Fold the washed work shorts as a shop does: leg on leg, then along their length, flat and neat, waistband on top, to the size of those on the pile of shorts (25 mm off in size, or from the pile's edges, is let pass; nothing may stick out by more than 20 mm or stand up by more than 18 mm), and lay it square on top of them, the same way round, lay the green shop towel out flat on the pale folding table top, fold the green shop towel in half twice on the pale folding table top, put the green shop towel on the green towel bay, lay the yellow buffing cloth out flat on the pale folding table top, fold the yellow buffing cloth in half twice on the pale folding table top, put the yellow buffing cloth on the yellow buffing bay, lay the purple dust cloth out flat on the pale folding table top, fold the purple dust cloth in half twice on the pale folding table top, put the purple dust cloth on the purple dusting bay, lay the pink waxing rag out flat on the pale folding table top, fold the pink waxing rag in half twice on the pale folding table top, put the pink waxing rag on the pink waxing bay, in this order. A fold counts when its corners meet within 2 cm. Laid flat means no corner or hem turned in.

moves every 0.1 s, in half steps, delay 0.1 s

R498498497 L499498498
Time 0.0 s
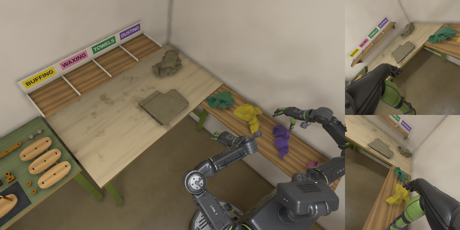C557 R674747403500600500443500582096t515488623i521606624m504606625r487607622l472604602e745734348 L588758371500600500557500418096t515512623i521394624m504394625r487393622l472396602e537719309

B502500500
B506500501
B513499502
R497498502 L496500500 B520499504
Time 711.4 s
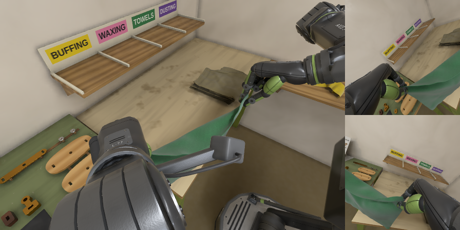C547 R546576328464593498437477574000t515539625i517551625m506545563r490543556l478542551e608549383 L482575288498597523541522411000t514463625i517451625m506455563r490457556l478458551e528574204

R509478419493508498500e502430418 L485482450494508496500
R508484432493506498500e504446429 L486484460495506498500
R505488448496504500500e506460444 L489488472496504500500
R504492473497502499500 L497492486
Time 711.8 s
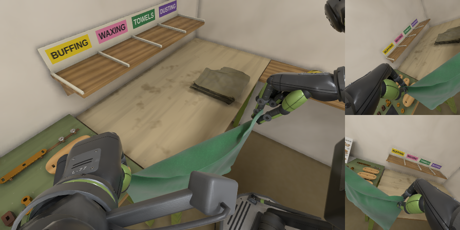C547 R547572311465594496441482579000t515539625i517551625m506545563r490543556l478542551e608533366 L478572278501598520537518409000t514463625i517451625m506455563r490457556l478458551e528573204

hold
R505498502498500501500
hold
hold
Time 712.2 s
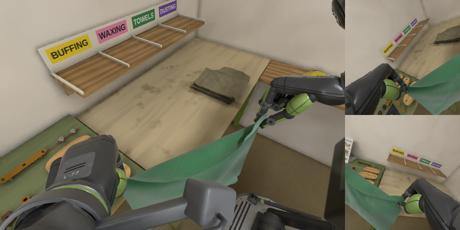C547 R547572309465594495442483579000t515539625i517551625m506545563r490543556l478542551e609531362 L478571277501598519536518408000t514463625i517451625m506455563r490457556l478458551e528573204

hold
hold
L504496500
R504496500 L506496500
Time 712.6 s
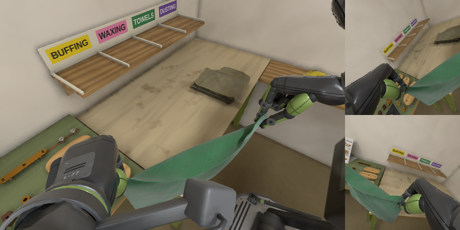C547 R547572309465594495442483579000t515539625i517551625m506545563r490543556l478542551e609531362 L478571277501598519536518408000t514463625i517451625m506455563r490457556l478458551e528573204

hold
L504496500
hold
hold
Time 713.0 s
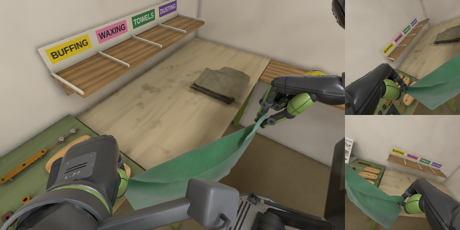C547 R548572309465594495442483579000t515539625i517551625m506545563r490543556l478542551e609531362 L478571277501598519536518408000t514463625i517451625m506455563r490457556l478458551e528573204

hold
hold
hold
hold
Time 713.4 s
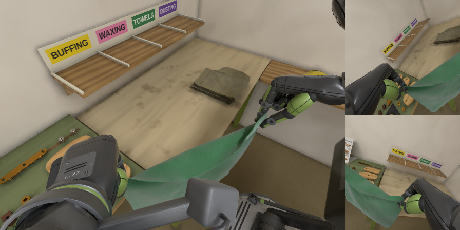C547 R548572309465594495442483579000t515539625i517551625m506545563r490543556l478542551e609531362 L478571277501598519536518408000t514463625i517451625m506455563r490457556l478458551e528573204

hold
hold
hold
hold
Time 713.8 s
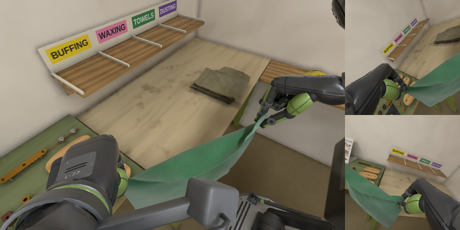C547 R548572309465594495442483579000t515539625i517551625m506545563r490543556l478542551e609531362 L478571277501598519536518408000t514463625i517451625m506455563r490457556l478458551e528573204

hold
hold
hold
hold
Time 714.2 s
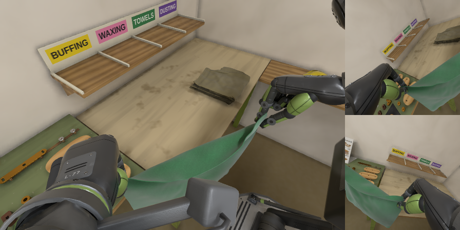C547 R548572309465594495442483579000t515539625i517551625m506545563r490543556l478542551e609531362 L478571277501598519536518408000t514463625i517451625m506455563r490457556l478458551e528573204

hold
hold
hold
hold
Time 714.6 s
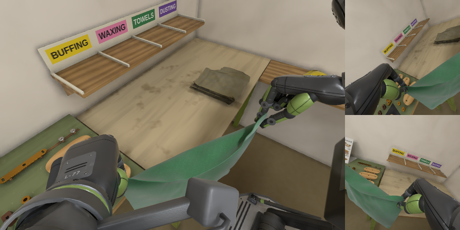C547 R548572309465594495442483579000t515539625i517551625m506545563r490543556l478542551e609531362 L478571277501598519536518408000t514463625i517451625m506455563r490457556l478458551e528573204

hold
hold
hold
hold
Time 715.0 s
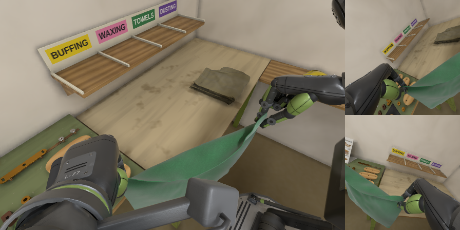C547 R548572309465594495442483579000t515539625i517551625m506545563r490543556l478542551e609531362 L478571277501598519536518408000t514463625i517451625m506455563r490457556l478458551e528573204

hold
hold
hold
hold
hold
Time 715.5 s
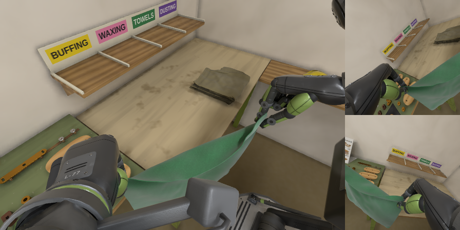C547 R548572309465594495442483579000t515539625i517551625m506545563r490543556l478542551e609531362 L478571277501598519536518408000t514463625i517451625m506455563r490457556l478458551e528573204

hold
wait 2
B500500499
B500502492
B500504479
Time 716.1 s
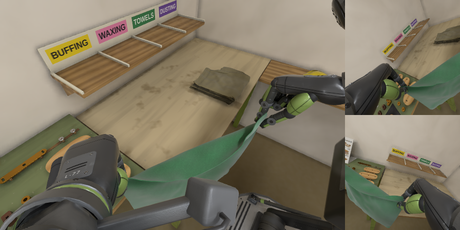C547 R548572309465594495442483580000t515539625i517551625m506545563r490543556l478542551e609531362 L478571277501598519536518408000t514463625i517451625m506455563r490457556l478458551e528573204

B500507464
B501510452
B501512442
B502513434
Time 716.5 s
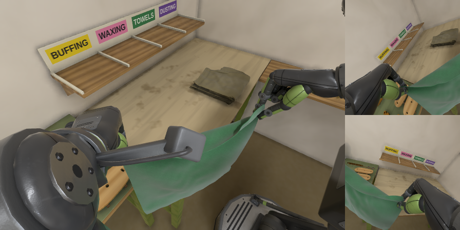C547 R549572316465594499452483586000t515539625i517551625m506545563r490543556l478542551e614531362 L476571293503598519525518405000t514462625i517451625m506455563r490457556l478458551e519573213

B502514428
B502515425
B501515425
B501514430
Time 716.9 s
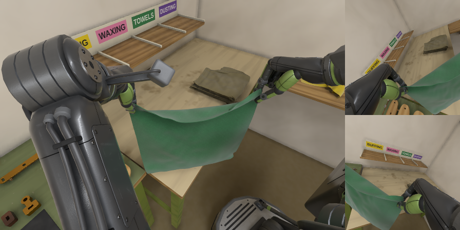C547 R553572330465594507471483594000t515539626i517551625m506545563r490543556l478542551e626531361 L477571323507598518504518402000t514462625i517451625m506455563r490457556l478458551e502572235

B501513435
B501512443
B501509455
B501506468
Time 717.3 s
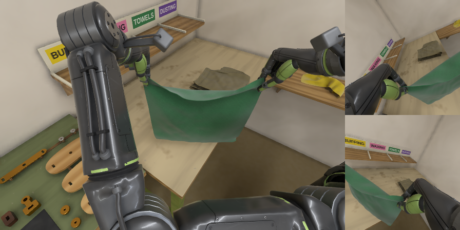C547 R558572340467594513489483598000t515539626i517551625m506545563r490543556l478542551e637531357 L482571347511598516485517403000t514462625i517451625m506455563r490457556l478458551e490572258

B501504482
B499503492
B496507492
B493516484
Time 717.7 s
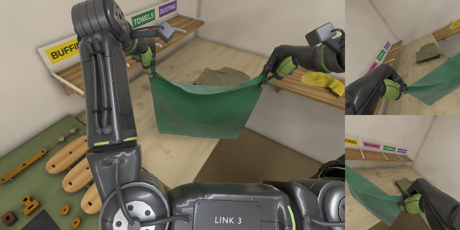C547 R560572343468594514494483598000t515539626i517551625m506545563r490543556l478542551e640531355 L485571354511598515481517403000t514462625i517451625m506455563r490457556l478458551e487572266

B489526474
B485534465
B482542457
B481547452
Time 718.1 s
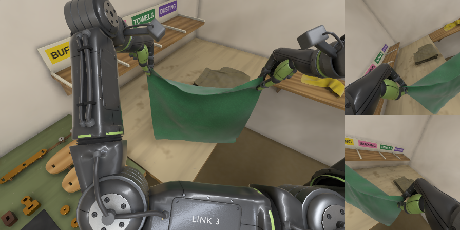C547 R556572339469594517503483598000t515539626i517551625m506545563r490543556l478542551e637531345 L482571356513598515472518406000t514462625i517451625m506455563r490457556l478458551e478573268

B480551448
B479553446
B478554444
R504498499 B479553446
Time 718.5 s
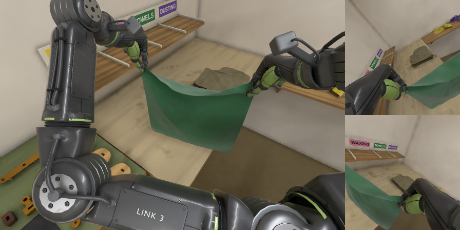C547 R548572333472594522518483597000t515539626i517551625m506545563r490543556l478542551e630531327 L477571362515598512458518411000t514462625i517451625m506455563r490457556l478458551e461573275

B480551448
B482546453
B484540458
B486532466
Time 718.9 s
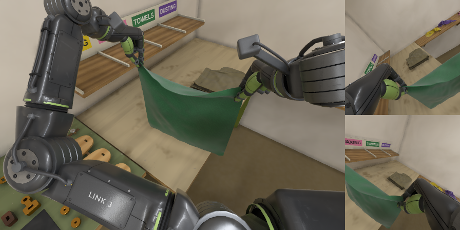C547 R540572329476594526533482593000t515539626i517551625m506545563r490543556l478542551e620531310 L474571368517598510445518419000t514462625i517451625m506455563r490457556l478458551e444572285

B489524475
B493515484
B497506494
hold
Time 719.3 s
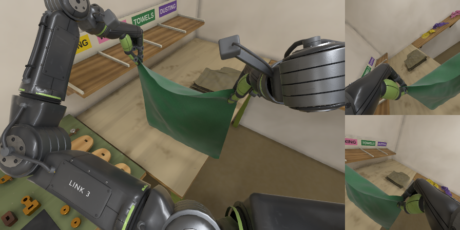C547 R536572327478594528539483590000t515539626i517551625m506545563r490543556l478542551e614531302 L473571371517598509439518422000t514462625i517451625m506455563r490457556l478458551e436572292

hold
hold
hold
hold
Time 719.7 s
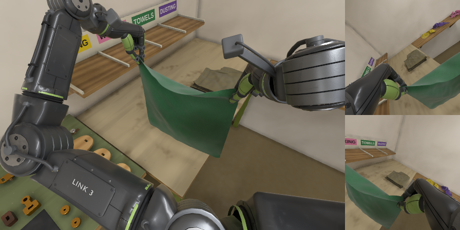C547 R537572328478594527539483591000t515539626i517551625m506545563r490543556l478542551e614531302 L474571371517598509439517422000t514462625i517451625m506455563r490457556l478458551e436572291

hold
hold
hold
hold
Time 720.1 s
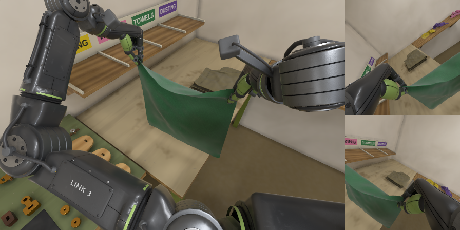C547 R536572328478594527539483591000t515539626i517551625m506545563r490543556l478542551e613531302 L473571371517598509440518422000t514462625i517451625m506455563r490457556l478458551e436573291

hold
hold
hold
hold
hold
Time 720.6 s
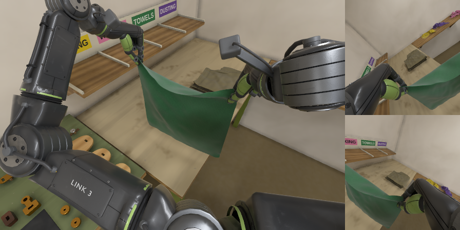C547 R536572328478594527539483591000t515539626i517551625m506545563r490543556l478542551e613531302 L473571371517598509440518422000t514462625i517451625m506455563r490457556l478458551e436573291

hold
hold
hold
R499506498e495498498 L498508501
R498516501e493494494 L493518505501498502500
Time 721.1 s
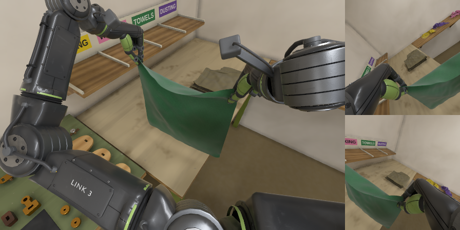C547 R536572328478594527539483591000t515539626i517551625m506545563r490543556l478542551e613531302 L473572371517598509440518422000t514462625i517451625m506455563r490457556l478458551e436573291

R496524501498500501500e490490491 L492528507499498503500
R493530505e489488487 L491532510499498503500
R494536507498502501500e487490488 L492538512500496504500
R496542506498502501500 L493542514
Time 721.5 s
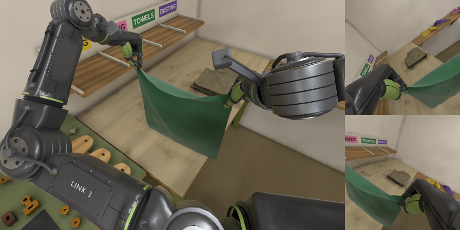C547 R535578329478594526539484591000t515539626i517551625m506545563r490543556l478542551e612529300 L471578373515598508441516421000t514462625i517451625m506455563r490457556l478458551e436574290

R498540505498500501500 L498540512500498504500
R500538506496500501500 L502540510500496504500
R506536510 L508536514
R512536515496500501500 L513534516499498503500
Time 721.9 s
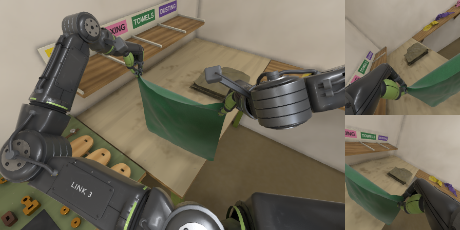C547 R534587331477594524540486591000t515539626i517551625m506545563r490543556l478542551e610531302 L470588377512599508442514420000t514462625i517451625m506455563r490457556l478458551e435577290

R519534520496500501500 L519532520497500503500
R523530525496500501500 L523530525497500503500
R524528527e520528524 L524530527
R524528529499500503500e523538530 L522528528498500501500
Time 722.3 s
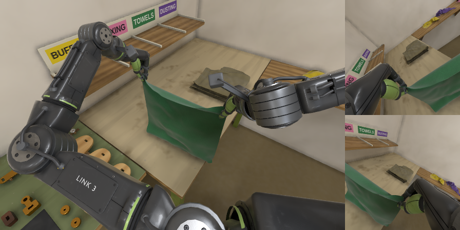C547 R538595336476595522540489591000t515539626i517551625m506545563r490543556l478542551e613535306 L474595382510599506442511419000t514462625i517451625m506455563r490457556l478458551e436577293

R524528529e523544532 L523526530
R524528529498502501500 L523524532
R526526528 L525524531499500503500
R527524530 L526524528
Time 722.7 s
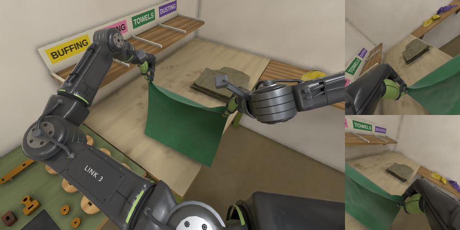C547 R542601343476595521540491591000t515539626i517551625m506545563r490543556l478542551e619543312 L479602389510599505442510419000t514462625i517451625m506455563r490457556l478458551e439578298

R527526530 L526524526
R526526528498500501500 L524524527
R526524528 L524524529
R527524530 L524524529
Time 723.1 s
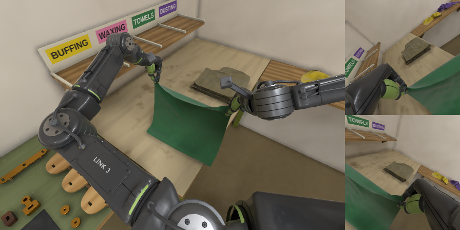C547 R548607350475595520540492591000t515539626i517551625m506545563r490543556l478542551e624548314 L484608396509599504442509419000t514462625i517451625m506455563r490457556l478458551e443578304

R526524528 L524526529
R526524526 L526526528e522502528
R526524526 L524522527
R526526526 L522520528
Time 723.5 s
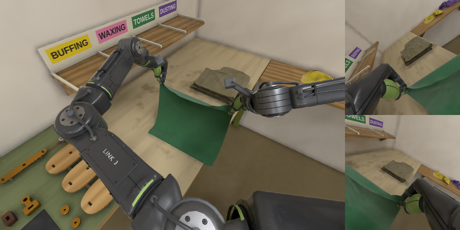C547 R553613356475595520540492591000t515539626i517551625m506545563r490543556l478542551e629552316 L489614403509599504442509419000t514462625i517451625m506455563r490457556l478458551e448580310

R524526527 L524522527
R524524529 L524522529
R524524529503500501500 L524522527
R524526529504500500500 L524522527504500499500
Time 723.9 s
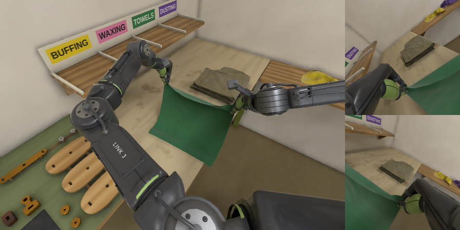C547 R558619363475595520540491591000t515539626i517551625m506545563r490543556l478542551e633556317 L494619409509599504442509419000t514462625i517451625m506455563r490457556l478458551e453581316

R524524529504500499500e509516501 L526524528
R524522529504500499500 L527526530504500499500e534510527
R524522529504500499500 L527524530504500499500
R524522529504500499500 L525520531504500499500
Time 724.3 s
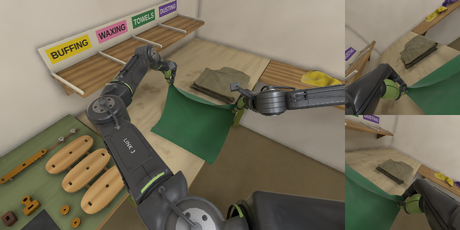C547 R563625370476595522540489591000t515539626i517551625m506545563r490543556l478542551e635560317 L499625416511599506442511419000t514462625i517451625m506455563r490457556l478458551e459584321

R522524528 L524522527504500499500
R520520524502500499500 L521516522
R518514519504500499500 L517512517
R514510514 L513508512502500499500
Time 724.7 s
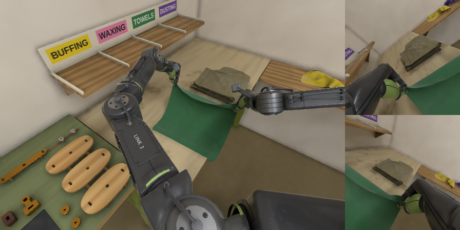C547 R567630377477594524540487591000t515539626i517551625m506545563r490543556l478542551e637564318 L503630422512599508442513420000t514462625i517451625m506455563r490457556l478458551e466586326

hold
R503500501 L502498499
hold
R501498497
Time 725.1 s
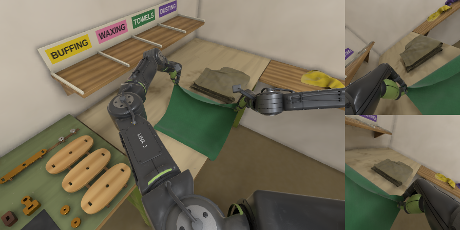C547 R568631378477594524540486591000t515539626i517551625m506545563r490543556l478542551e638565318 L504631424512599508442514420000t514462625i517451625m506455563r490457556l478458551e469587328

hold
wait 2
R504498499 L504496499
hold
L503496497
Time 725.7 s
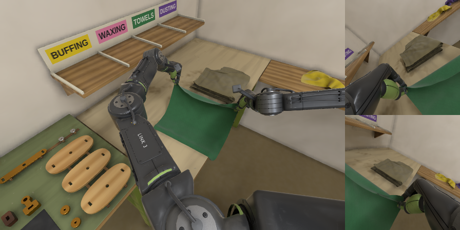C547 R568631378477594524540486591000t515539626i517551625m506545563r490543556l478542551e638566318 L505631424512599508442514420000t514462625i517451625m506455563r490457556l478458551e469587328

hold
hold
R501496497
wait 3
B505498500
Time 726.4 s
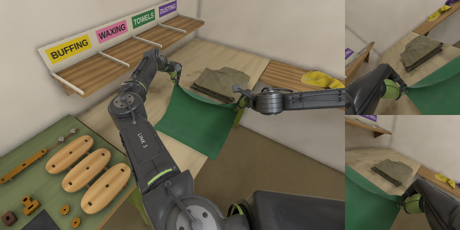C547 R568631378477594524540486591000t515539626i517551625m506545563r490543556l478542551e638565318 L505631424512599508442514420000t514462625i517451625m506455563r490457556l478458551e469587328

B516494500
B528489500
B537485499
B540484499
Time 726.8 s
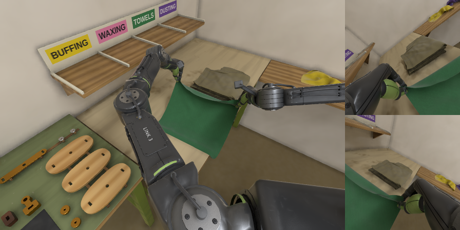C547 R572631385478594525540485591000t515539626i517551625m506545563r490543556l478542551e641566324 L509630431513599509442515420000t514462625i517451625m506455563r490457556l478458551e473587334

B535486499
B524490499
B510496500
hold
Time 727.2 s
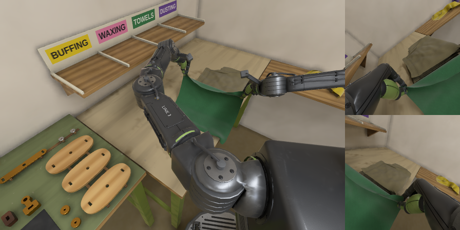C547 R581632400477594524540487591000t515539626i517551625m506545563r490543556l478542551e650565337 L518632446512599508442513420000t514462625i517451625m506455563r490457556l478458551e481587348

hold
hold
hold
hold
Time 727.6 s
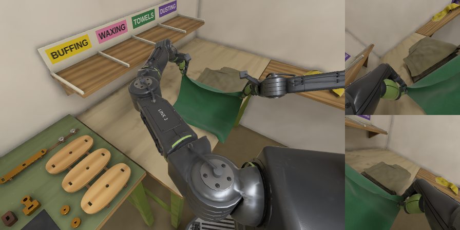C547 R579631397478594525540486591000t515539626i517551625m506545563r490543556l478542551e649565338 L515630443513599509442514420000t514462625i517451625m506455563r490457556l478458551e480587348

hold
hold
hold
hold
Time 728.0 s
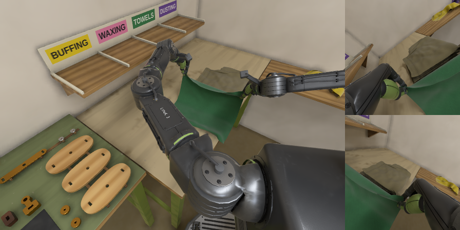C547 R580631398477594524540486591000t515539626i517551625m506545563r490543556l478542551e650565338 L516631444512599508442514420000t514462625i517451625m506455563r490457556l478458551e481587348

hold
hold
hold
hold
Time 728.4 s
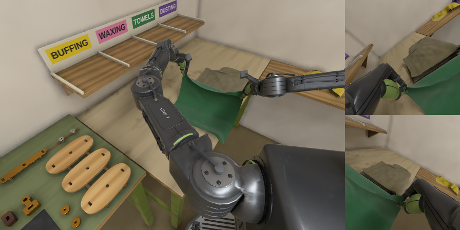C547 R580631398477594524540486591000t515539626i517551625m506545563r490543556l478542551e649565338 L516631444512599508442514420000t514462625i517451625m506455563r490457556l478458551e481587348

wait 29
L500496496
R498490490 L496490489
R493482481 L490482480
R485474474 L484474472
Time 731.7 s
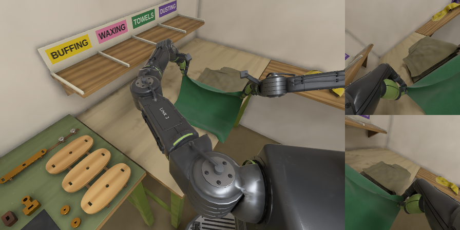C547 R580631398477594524540486591000t515539626i517551625m506545563r490543556l478542551e649565338 L516630443512599508442514420000t514462625i517451625m506455563r490457556l478458551e480587347

R479468469 L480468467
R478466466 L478464461
R477464459 L479462457
R477462458e483472496 L479460457
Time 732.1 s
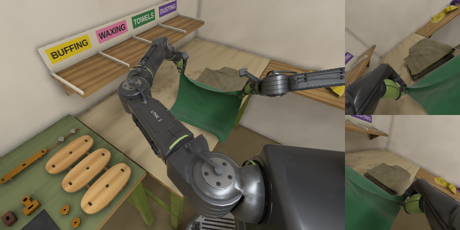C547 R575625392477594525540486591000t515539626i517551625m506545563r490543556l478542551e648562337 L511625437512599509442514420000t514462625i517451625m506455563r490457556l478458551e471585342

R477462459 L477458458
R476458460 L474458461
R475458458 L474460463
R473458459 L474460463
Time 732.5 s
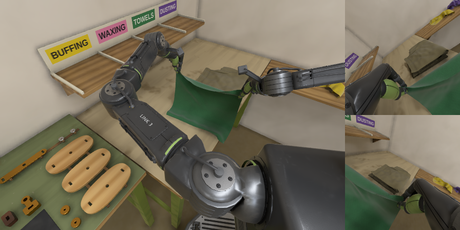C547 R570617383477594525540486591000t515539626i517551625m506545563r490543556l478542551e644556336 L506616429512599509442514420000t514462625i517451625m506455563r490457556l478458551e463581335

R473460459e475472491 L474460463
R474460461 L474458461e477486470
R474458463 L473456459
R475456465 L472454457
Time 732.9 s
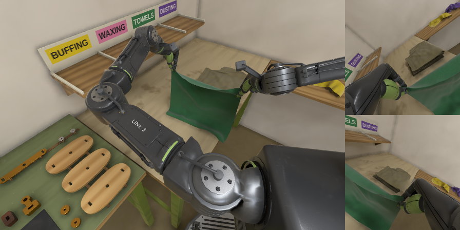C547 R564608375477594525540486591000t515539626i517551625m506545563r490543556l478542551e639550334 L500608421512599509442514420000t514462625i517451625m506455563r490457556l478458551e457579328

R474458463e474470493 L475458458
R476462460 L474460456
R475464458 L476460456
R474470456 L473466455
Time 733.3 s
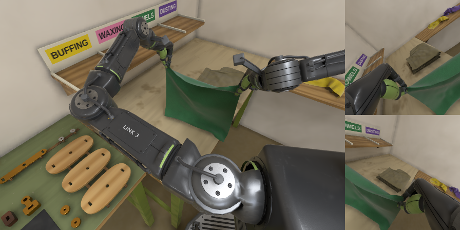C547 R557599366477594525540486591000t515539626i517551625m506545563r490543556l478542551e633543332 L493599411512599509442514420000t514462625i517451625m506455563r490457556l478458551e451576319

R472470455 L472466457
R470474458 L472472457
R470476456 L470476456
R468478452e461472479 L467478455
